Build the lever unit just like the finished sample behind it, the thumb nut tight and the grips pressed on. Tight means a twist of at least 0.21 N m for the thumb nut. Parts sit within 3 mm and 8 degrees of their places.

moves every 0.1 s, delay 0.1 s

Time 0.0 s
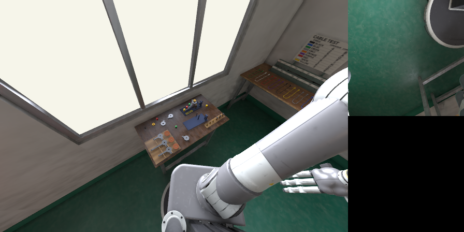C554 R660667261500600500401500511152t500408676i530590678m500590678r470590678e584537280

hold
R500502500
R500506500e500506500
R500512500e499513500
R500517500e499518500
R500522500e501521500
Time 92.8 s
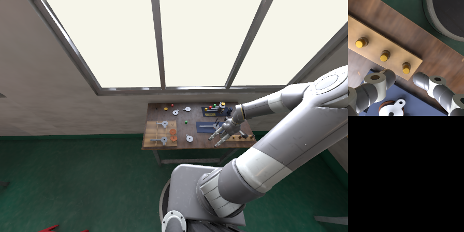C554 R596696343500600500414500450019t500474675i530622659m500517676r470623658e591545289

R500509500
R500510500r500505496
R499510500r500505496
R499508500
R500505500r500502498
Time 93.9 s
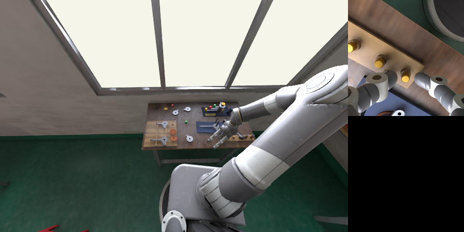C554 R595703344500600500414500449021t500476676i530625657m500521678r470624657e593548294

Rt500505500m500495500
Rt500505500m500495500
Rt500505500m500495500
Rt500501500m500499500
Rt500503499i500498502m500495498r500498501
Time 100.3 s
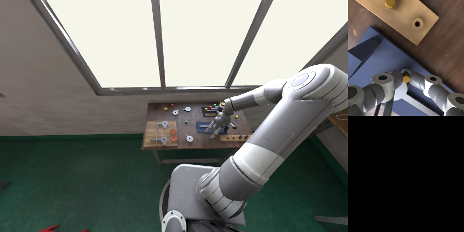C554 R587701361501600501417501444007t500484675i530595676m500514677r470595676e590552302

R499500499502506497500
R499500499502507497500
R499500500502508497500
R499501500502508496500
R499501499501506496500
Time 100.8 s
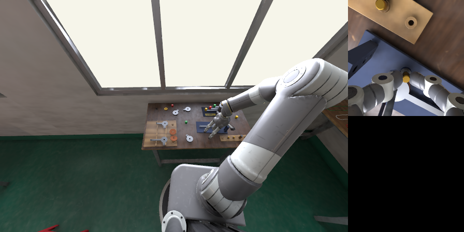C554 R587701360507600504410508457007t500484675i530595676m500514677r470595676e584549304

R499501500501504497500
R500502500500503499500
R500502499500501500500
hold
hold
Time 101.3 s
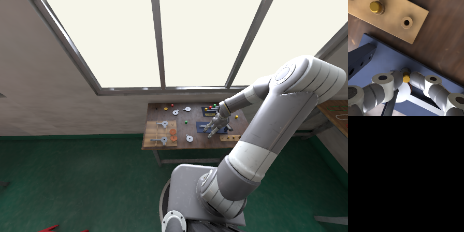C554 R587701360510599505409511461007t500484675i530595676m500514677r470595676e581548305

R500501500
R500500500t500504499m500492497
Rt500501499m500497499
Rt500499500m500501500
Rt500498500m500502500
Rt500497500m500503500
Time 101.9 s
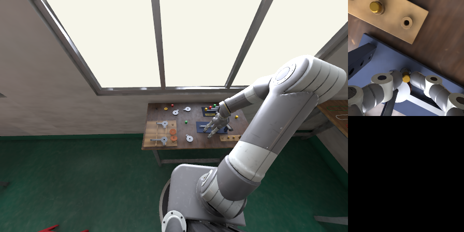C554 R587701360510599504409511460010t500483675i530595676m500516678r470595676e581548305

Rt500496500m500503500
hold
Rt500497500
Ri500508496m500501500r500509496
Rt500499501i500517491m500502500r500517491
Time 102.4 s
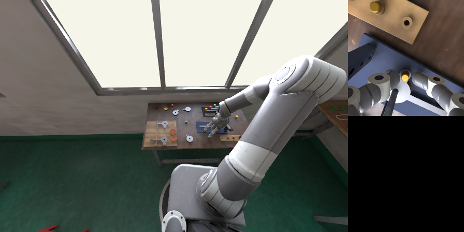C554 R587701360510599504409511460017t500479675i530596676m500519678r470596675e581548305

Rt500499501i500518489r500517490
Rt500499501i500515490r500516489
Ri500511492r500514490
R500499499t500499500i500511491r500511492
R500497499r500506495
